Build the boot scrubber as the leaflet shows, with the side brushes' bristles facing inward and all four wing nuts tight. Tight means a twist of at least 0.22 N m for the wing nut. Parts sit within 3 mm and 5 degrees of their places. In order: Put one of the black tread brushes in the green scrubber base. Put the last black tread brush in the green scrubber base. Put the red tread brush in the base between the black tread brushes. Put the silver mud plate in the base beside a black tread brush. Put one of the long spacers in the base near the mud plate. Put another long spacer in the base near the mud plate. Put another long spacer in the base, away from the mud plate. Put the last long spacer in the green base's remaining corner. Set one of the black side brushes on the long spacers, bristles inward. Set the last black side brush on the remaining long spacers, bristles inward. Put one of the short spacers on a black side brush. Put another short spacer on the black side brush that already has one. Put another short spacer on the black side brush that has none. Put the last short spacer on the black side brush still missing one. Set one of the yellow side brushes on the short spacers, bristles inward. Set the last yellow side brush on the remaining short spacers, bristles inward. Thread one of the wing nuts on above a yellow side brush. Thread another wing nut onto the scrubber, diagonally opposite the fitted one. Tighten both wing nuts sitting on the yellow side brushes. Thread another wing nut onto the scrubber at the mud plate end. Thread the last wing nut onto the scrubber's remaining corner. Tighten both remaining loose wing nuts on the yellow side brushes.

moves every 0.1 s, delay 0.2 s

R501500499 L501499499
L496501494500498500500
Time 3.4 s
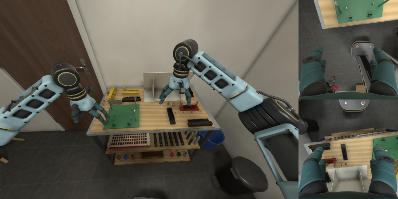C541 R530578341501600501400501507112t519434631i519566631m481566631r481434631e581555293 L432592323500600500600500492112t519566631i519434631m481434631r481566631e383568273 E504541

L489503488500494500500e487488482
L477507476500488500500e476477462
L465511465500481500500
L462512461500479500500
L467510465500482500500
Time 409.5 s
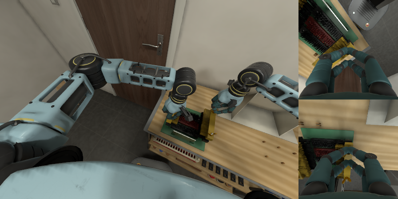C554 R584608314499600499596501473000t519496630i519505631m481505630r481495630e621556247 L525609307500600501413500451000t518504630i519494631m481494630r481504631e450552316 E511554

R499508499501543500500 L499507499500543500500
R499503499501567500500 L499502499500567500500
R499500499500579500500e500498501 L499500499500579500500
R499499499500583500500 L498500500500583500500
R499499499500584500500 L498500500500584500500e501497500
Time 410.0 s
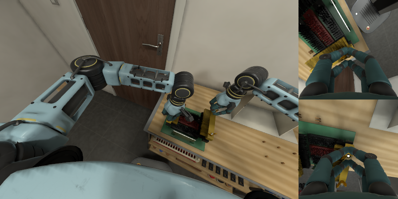C554 R584612314499600500594501467000t519496630i519505631m481505630r481495630e621558247 L525613307500600500410500457000t518504630i519494631m481494630r481504631e450553316 E511554

R499499499500585499500 L498500500500585500500
R498499498500585500500 L498499499500585500500t500482489
R498499499500585500500 L499499499501585500500e502496500
R498499499500585500500 L499499499501585500500
R498499499500585500500 L499499499500585500500
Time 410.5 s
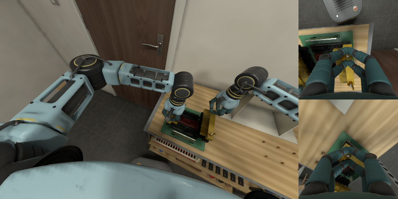C554 R585612315499600501513501401000t519496630i519505631m481505630r481495630e621557247 L525613307500600500421500561000t518503630i519494631m481494630r481504631e449553316 E511554

R498499498500585500500 L499499499500585500500e502495500
R498499498500585500500 L499499499500585500500
R499499499500585500500 L498500499501585500500
R499499499500585500500 L498500499501585500500
R499498499500577500500 L498499499501577500500
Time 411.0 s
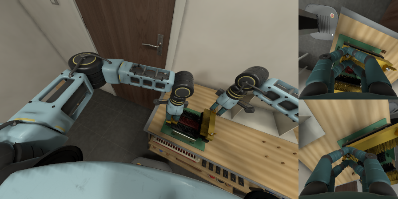C554 R585612315500600502416501445000t519496630i519505631m481505630r481495630e621558246 L526612307500600500520500598000t519503630i519494631m481495630r481504631e449551316 E511554

R499496500500535500500 L498497499500535500500e501497500
R499493500500487500500 L498493499500487500500
R499490500500447500500e500495502 L498490499500447500500
R499488499500427500500e500494502 L499488499500427500500
R499490499500419500500e500494502 L500490499500419500500
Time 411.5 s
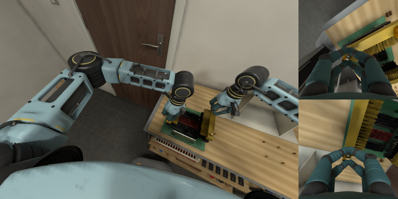C554 R585611315501600501401501515000t519496630i519505631m481505630r481495630e621559247 L526612307500600500581500559000t519503630i519494631m481494630r481504631e450550316 E511554

R499493499500417500500e500495502 L500492500500417500500
R499495499500416500500 L500495499500416499500
R499497499500415499500 L499497499500415499500
R499498499500415499500 L498499499500415499500e501500500
R498499499500415500500 L498499499500415500500
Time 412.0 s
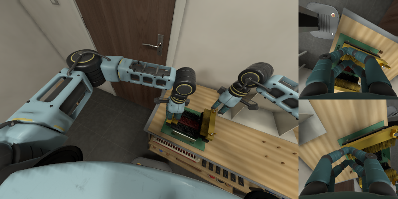C554 R585608315500600501435501424000t519496630i519505631m481505630r481495630e621557247 L526608307500600500493500600000t519503630i519494631m481494630r481504631e450549316 E511554

R498499499500415500500 L498499499500415500500
R498499499500415500500 L499499500500415500500
R499499500500415500500 L499500500500415499500e500501500
R499500500500415500500 L499500499500415499500
R499501499500415500500 L498502499500415499500
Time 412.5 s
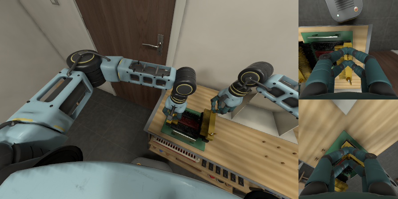C554 R584608315499600500540501408000t519496630i519505631m481505630r481495630e621557247 L525608307500600501407500537000t519503630i519494631m481494630r481504631e450549316 E511554

R498503499500419500500 L498503499500419499500e500502500
R498503498501440500500 L498503499500440499500
R499502499500464500500 L498502499500464500500
hold
L499500499
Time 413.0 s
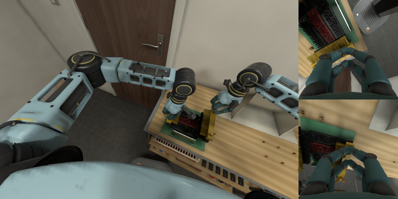C554 R584609314499600499600501490000t519496630i519505631m481505630r481495630e621557248 L525609307500600501423500437000t519503630i519494631m481494630r481504631e450550316 E511554

hold
hold
hold
R499506499 L499506499
R499511499501504500500 L499511499500504499500
R499512500501525500500 L499511499500525499500
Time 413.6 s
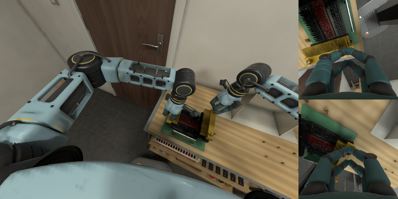C554 R584609314499600499600501504000t519496630i519505631m481505630r481495630e621557247 L525609307499600501432500426000t519503630i519494631m481494630r481504631e450550316 E511554

R499507500501549500500e500500500 L499507499500549500500
R499503500500569500500 L499503499500569500500
R499500499500579500500 L499501499500579500500e501498500
R499500499500583500500r500527482 L499500499500583500500
R499500499500584500500 L499500500500584500500
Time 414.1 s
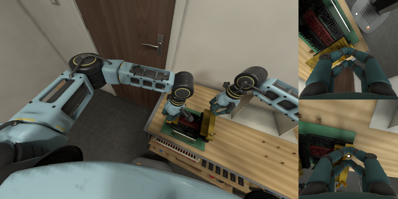C554 R584612314499600500594501467000t519496630i519505631m481505630r481496630e621558247 L525612307500600501410500457000t519503630i519494631m481494630r481504631e450552316 E511554

R499500499500585500500 L499500499500585500500e501497500
R499499499500585500500 L499500499500585500500
R499499499500585500500 L499500499501585500500
R498499499500585500500 L499500499501585500500
R498500499500585500500e499500502 L498500499501585500500e501497500
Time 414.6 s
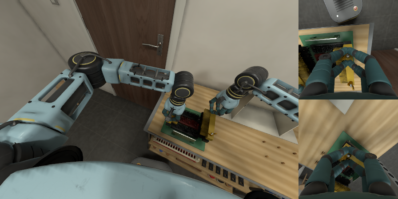C554 R584612315499600501513501401000t519496630i519505631m481505630r481495630e621558247 L525612307501600500421500561000t519503630i519494631m481494630r481504631e450550316 E511554

R498500499500585500500 L498500499500585500500
R498499499500585500500 L498500499500585500500
R498499499500585500500 L498500499500585500500
R498499499500585500500 L498500499501585500500e501498500
R498499499500577500500 L498499499501577500500
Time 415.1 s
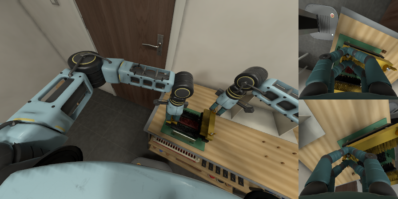C554 R585612315500600502416501445000t519496630i519505631m481505630r481495630e621559247 L526613307500600500520500598000t519503630i519494631m481495630r481504631e449550316 E511554

R499496500500535500500 L498497499501536500500
R499493500500487500500 L498494499500487500500
R499490500500447500500 L498490499500447500500e499496501
R499488499500427500500 L499489499500427499500e499495500
R500490498500419500500 L500490499500419500500e500495500
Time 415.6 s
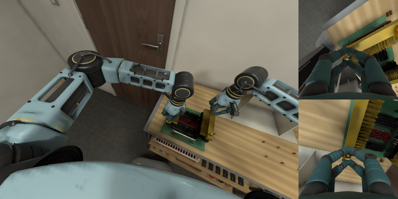C554 R585612315501600501401501515000t519496630i519505631m481505630r481495630e621560247 L526612307500600500581500559000t519503630i519494631m481494630r481504631e450550316 E511554

R500492499500417500500 L500492499500416500500e500496500
R499495499500416499500 L499495500500415500500e500497500
R498497499500415499500 L499497500500415500500e500498500
R498498499500415499500 L499499500500415500500
R498498499500415500500 L499499499500415500500
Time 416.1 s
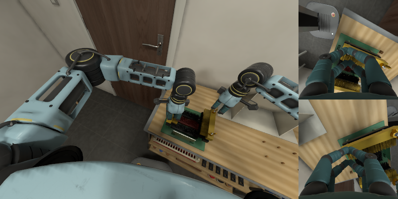C554 R585608315500600501435501424000t519496630i519505631m481505630r481495630e621558247 L526609307500600500492500600000t519503630i519494631m481494630r481504631e450548316 E511554

R499499499500415500500e500496501 L499499499500415499500e500499499
R499499499500415500500 L499499499500415499500
R499500499500415500500 L499500499500415499500
R499500500501415500500 L499500499500415499500
R499501500500415500500 L499502499500416500500e500502500
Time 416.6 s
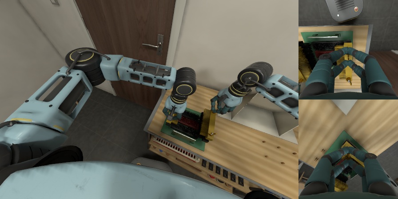C554 R584608315499600500540501408000t519496630i519505631m481505630r481495630e621557247 L526608307500600501407500537000t519503630i519494631m481494630r481504631e450547316 E511554

R499504499500419500500 L499504499500420500500
R499509499500440500500 L499510499500440500500
R499514499500468500500 L498514499500468499500
R499512499500509500500 L498513499500509499500e501504500
R499507500500544500500 L498508499500543499500e500501500
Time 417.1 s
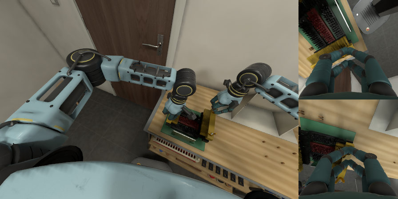C554 R584609314499600499600501490000t519496630i519505631m481505630r481495630e621557247 L526610307499600501422500437000t519503630i519494631m481494630r481504631e450549316 E511554

R499503499500567500500 L499503499500567500500e500499500
R499500499501579500500 L499500499500578500500
R499500499501583500500 L499500499500583500500
R499500499500584500500 L499500499500584500500e500498501
R499499499500585500500e500499501 L498500499500585500500
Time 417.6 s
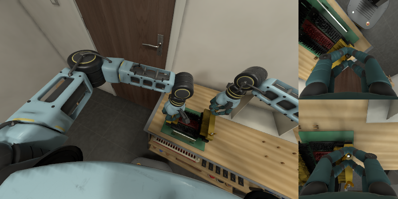C554 R584612315499600500585501447000t519496630i519505631m481505630r481496630e621558247 L525613307500600501403500477000t519503630i519494631m481494630r481504631e450549316 E511554

R499499499500585500500 L498500499501585500500
R499499499500585500500 L498500499501585500500
R499499499500585500500 L498499499501585500500
R498499499500585500500 L498499499501585501500
R498499499500585500500 L499499499500585501500e502499500
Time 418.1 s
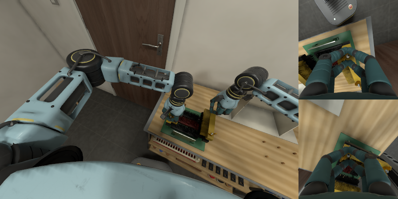C554 R585612315499600501490501400000t519496630i519505631m481505630r481495630e621558247 L525613307501600500436500577000t519503630i519494631m481494630r481504631e449549316 E511554

R498499499500585500500 L499499499500585501500
R498499499500585500500 L499499499500585500500
R498499499500585500500 L498500499500585500500e500499501
R498499499500581500500 L497500499501581499500
R498499499500560500500 L497500499501560500500
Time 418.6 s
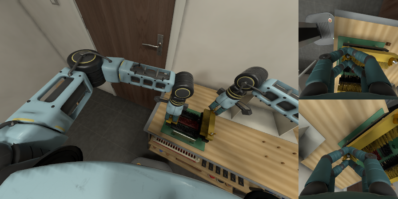C554 R585612315501600502406501465000t519496630i519505631m481505630r481495630e621560247 L526613307500600500541500591000t519503630i519494631m481495630r481504631e450549316 E511554

R499500500500536500500 L498500499501536500500
R499500500 L498500500500516500500
hold
hold
hold
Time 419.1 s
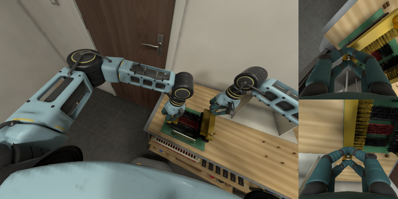C554 R585612315502600501407501538000t519496630i519505631m481505630r481495630e621560247 L526613307500600500592500539000t519503630i519494631m481495630r481504631e450549316 E511554

hold
R499497500500475500500 L499496499500475500500
R499493500500450500500 L499493499500450500500e502495499
R499490500500429500500e501494501 L500490499500430500500e501492501
R499488499500420500500e501492501 L500488499500421500500
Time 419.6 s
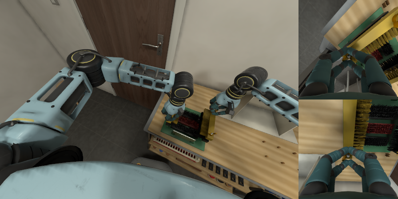C554 R585612315501600501406501535000t519496630i519505631m481505630r481495630e621560247 L526613307500600500591500542000t519503630i519494631m481494630r481504631e450549317 E511554

R499489498500417500500 L500489499500417500500
R499492498500416500500 L499492499500416500500
R499495499500415500500 L499495499500415500500
R499497499500415500500 L498498499500415500500
R499498499500415500500 L499499499500415500500e499497500
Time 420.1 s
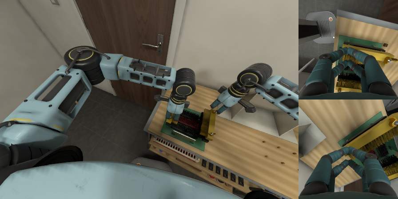C554 R585609315500600501420501441000t519496630i519505631m481505630r481495630e621558247 L526609307500600500515500599000t519503630i519494631m481494630r481504631e450546316 E511554

R499499499501415500500 L499499499500415500500
R499499499501415500500 L499499499500415500500
R499499499501415500500 L499499500500415499500
R499499499501415500500 L499500500500415499500e500499500
R499499500500415500500 L499500500500415499500
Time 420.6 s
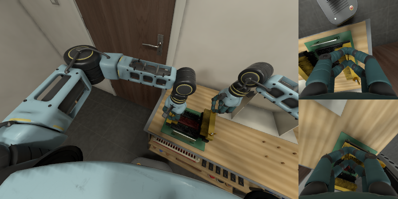C554 R585608315498600501518501402000t519496630i519505631m481505630r481495630e621558247 L525608307500600500418500557000t519503630i519494631m481494630r481504631e450546316 E511554

R498502500500416500500 L498502499500415500500
R498505499500420500500 L498504499500419500500e500500500
R498510499501440500500 L498509498500440500500
R499513498501468500500 L499513498500469500500
R499511498500509500500e500500500 L499511499500509500500
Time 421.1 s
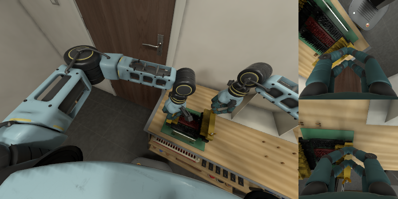C554 R584609314498600499596501473000t519496630i519505631m481505630r481495630e621558247 L525609307500600500413500451000t519503630i519494631m481494630r481504631e450546316 E511554

R500507499500543500500 L499508500500543500500
R499503500500567500500 L499504500500567499500
R499501500500578499500 L499501499500579500500e499501500
R499499499500583499500 L499500499500583500500
R499499499500584500500 L499499499501584500500
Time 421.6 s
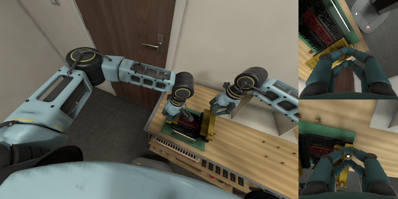C554 R584613314498600499594501466000t519496630i519505631m481505630r481495630e621558247 L525613307500600500410500457000t519503630i519494631m481494630r481504631e450548316 E511554

R499499499500585500500e500502500 L499499499500585500500e500499500
R498499499500585500500 L499499499500585500500
R498499499500585500500 L498499499500585500500
R498499499500585500500 L498499499500585500500e500500500
R498499499500585500500 L498500499501585500500
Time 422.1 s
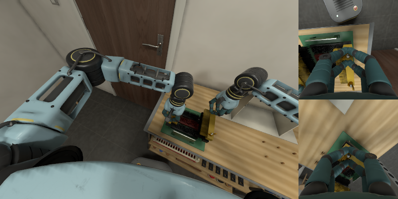C554 R585613315499600501513501401000t519496630i519505631m481505630r481495630e621559247 L526613307501600500421500561000t519503630i519494631m481494630r481504631e450548316 E511554

R498499499500585500500 L498500499501585500500
R498499499499585500500 L498500499501585500500
R498499499499585500500e499503503 L498500499501585500500e501499500
R499499499500585500500 L498500499500585500500
R499499499500577500500 L498499499500577500500
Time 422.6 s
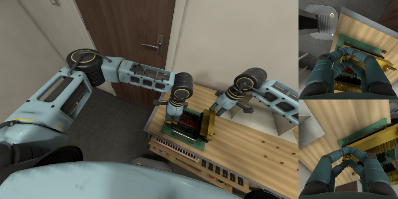C554 R585613315500600502416501445000t519496630i519505631m481505630r481495630e621560247 L525613307500600500520500598000t519503630i519494631m481495630r481504631e450549316 E511554

R499496500500535500500 L498497499500535500500
R499493500500487500500 L498493499500487500500e499496500
R498490500500447500500 L498490499500447500500e499494500
R498489500500427500500 L499488499500427500500e500493500
R499490499500419500500 L499490499500419500500e500494500
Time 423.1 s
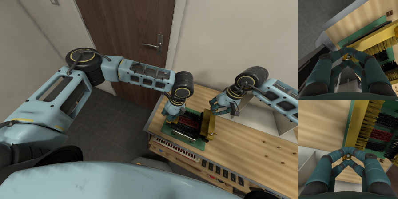C554 R585612315501600501401501515000t519496630i519505631m481505630r481495630e621560247 L525612307500600500581500559000t519503630i519494631m481494630r481504631e450548316 E511554

R499492499500417500500 L499492500500416500500e501494499
R499495499500416500500e500499502 L499495500500416500500e501496500
R499497499501415500500 L499497500500415500500e500498500
R499498500501415500500 L499498499500415500500
R499499499501415500500 L499500499500415500500e500499500
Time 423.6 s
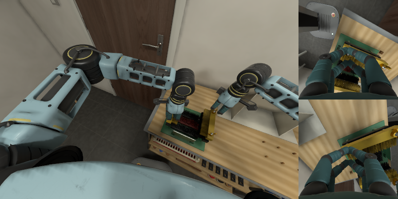C554 R585609315500600501435500424000t519496630i519505631m481505630r481495630e621558247 L525609307500600500493500600000t519503630i519494631m481494630r481504631e450545316 E511554

R499500499501415499500 L499500499500415500500
R500499499500415499500 L499499500500415499500e502495499
R500499499500415500500 L499498499500415499500
R499499499500415500500 L499499499500415499500
R499501499500415500500e500496501 L499501499500415500500
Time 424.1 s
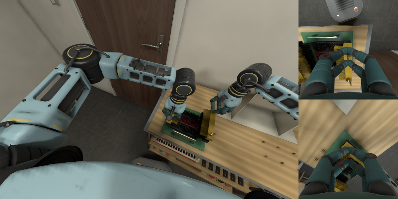C554 R584609315499600501540501408000t519496630i519505631m481505630r481495630e621558247 L525609307500600501407500537000t519503630i519494631m481494630r481504631e450545316 E511554

R499503499501419500500 L499504499499419500500
R499503499500440500500 L499504499500440500500
hold
R498500499500484500500
L499500499500495499500
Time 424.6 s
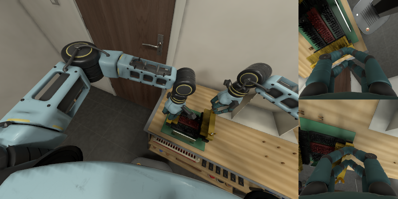C554 R584609314499600499600501490000t519496630i519505631m481505630r481495630e621557247 L525609307500600500423500436000t519503630i519494631m481494630r481504631e450543316 E511554

hold
hold
hold
R500506499 L499506499
R500512499500504500500 L498511499500503500500
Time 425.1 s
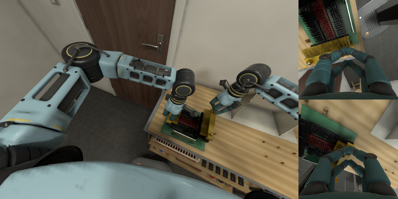C554 R584609314499600499600501504000t519496630i519505631m481505630r481495630e621557247 L525610307500600500432500427000t519503630i519494631m481494630r481504631e450544316 E511554

R499512499500520500500 L498512499500520500500
R499507499500539500500 L499508499500539500500e501503500
R498503499500555500500 L499504499500555500500e500500500
R499500499500563500500 L499501499500563500500
R499500499500566500500 L498500499501566500500
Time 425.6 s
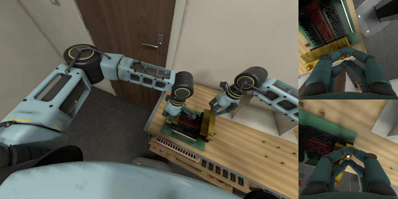C554 R584613314499600499599501489000t519496630i519505631m481505630r481495630e621558247 L525613307500600500421500438000t519503630i519494631m481494630r481504631e450545316 E511554

R499500499500567499500 L498500499500568500500
R498500499500567499500 L498500499500568500500
R498500499500567499500 L499500500500568500500e500501500
R498500499500567500500 L499500500501568500500
R498500499500567500500 L499500499501568500500
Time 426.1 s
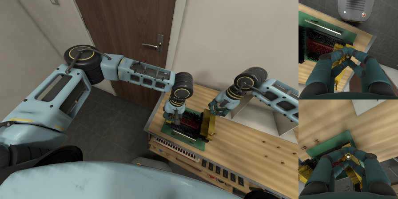C554 R584613315499600500557501418000t519496630i519505631m481505630r481495630e621559247 L525613307500600500402500519000t519503630i519494631m481494630r481504631e450546316 E511554

R499499499500568500500 L499500499501569500500
R499499499500568500500 L499500499500569500500e500500500
R499499499500568500500 L499500498500569500500
R499499500500567500500 L499500498500568500500
R498499500500567500500 L498500498501568500500
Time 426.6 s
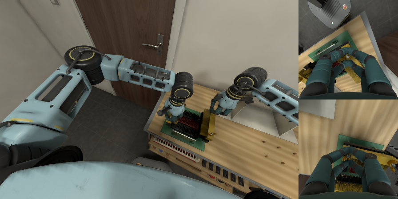C554 R585613315499600501472501404000t519496630i519505631m481505630r481496630e621560247 L525613307501600500454500589000t519503630i519494631m481495630r481504631e450546316 E511554

R498499499500568500500e500499501 L498500498501568500500
R498499500500568500500 L497500498500569500500e500501500
R498499500500566500500 L497500498500567500500
R498499500500555500500 L497500499500556500500
R498499499500500500500 L498499499500500500500
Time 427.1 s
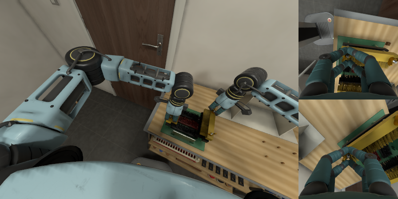C554 R585613315500600501408501460000t519496630i519505631m481505630r481496630e620560247 L526613307500600500540500592000t519503630i519494631m481496630r481505631e450547316 E511554

Lr500468478
hold
hold
hold
L500500499
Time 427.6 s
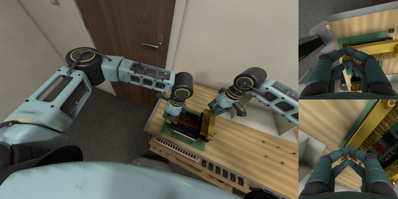C554 R585613315500600501402501479000t519496630i519505631m481505630r481496630e621560247 L526613307500600500557500582000t519503630i519494631m481496630r481506632e450547316 E511554

hold
R499499499500511500500
R499499499500528500500
R499499499500545500500
R499499499500555500500
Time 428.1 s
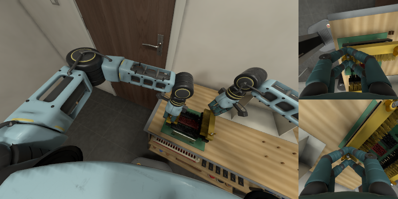C554 R585613315500600501402501478000t519496630i519505631m481505630r481496630e621560247 L526613307500600500555500583000t519503630i519494631m481496630r481506632e450548316 E511554

R498499500500559500500
R499499499500497500500
R499499499500479500500
Rt500521488
hold
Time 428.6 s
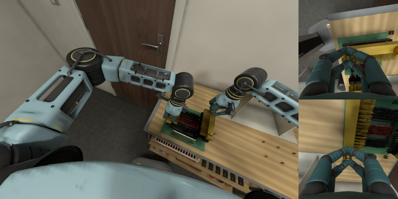C554 R585613315501600501405501533000t519495631i519505631m481506631r481496630e621561247 L526613307500600500555500583000t519503630i519494631m481496630r481506632e450548316 E511554

hold
R499497499500493500500r500526482 L499497499500492500500m500527481
R499493499500487500500t500511494i500481488m500482489r500516490 L499491499500485500500t500492495i500520488m500517489r500479487
R498482499500481500500t500484501i500511500m500510500r500487501 L498477499500480500500t500518503i500491500m500488501r500509500
R499471497500479500500t500462501i500536501m500537501r500463502 L493464500500478500500t500535503i500464501m500463502r500535501
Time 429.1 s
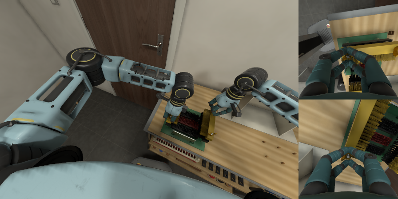C554 R585613315500600501400500508000t519495631i519505631m481506631r481496630e621561247 L526613307500600500554500584000t519503630i519494631m481496630r481506632e450548316 E511554

R504461488500486500500t500463502i500538502m500539502r500461502 L473461503500477500500t500539502i500462502m500458501r500542500
R511458475500496499500t500470499i500535500m500534500r500465500 L449466507500476500500t500530499i500465500e450481500
R519462459500506500500 L426476511500475500500
R525470446500512500500r500491499 L412484513500474500500r500508499
R527478442499515500500 L406490513500473501500
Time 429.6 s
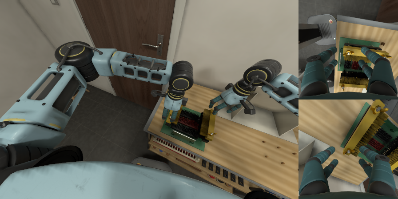C554 R586603312500600501401500488063t519458632i519538633m481540632r481461632e622558244 L520602308501600500528500596064t519542632i519462633m481460632r481540632e443543316 E511554

R526485445499514500500 L403492512499473501500t500501500
R520489456499511500500m500501500 L402493511499472501500e410503457
R514493468499508500500 L401494511499472501500e414505446
R507496481 L401494512499472501500e420506436
L401495512499472501500e428510428
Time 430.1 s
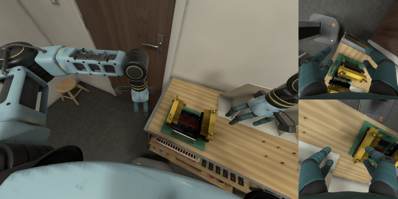C554 R597594293501600502400500504079t519452631i519547631m481547631r481452631e625549222 L486597314502600501493499600079t519548631i519453631m481452631r481547631e409541309 E511554

R501499496 L402495512499472502500
L405495512499473502500
L413495511500475502500
L424496510500478502500
L441497507500483501500
